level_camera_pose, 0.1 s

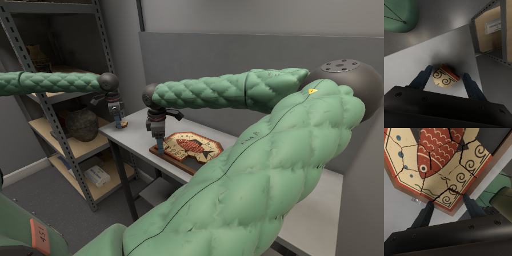R -135 435 605, 0 100 0, 12 0 -99, 70. L -384 446 820, 0 100 0, -33 1 94, 74. Base. Camera 1286, -1 51 86, 100 2 0
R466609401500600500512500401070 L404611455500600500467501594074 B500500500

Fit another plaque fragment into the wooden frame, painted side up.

R466609401500600500512500401060
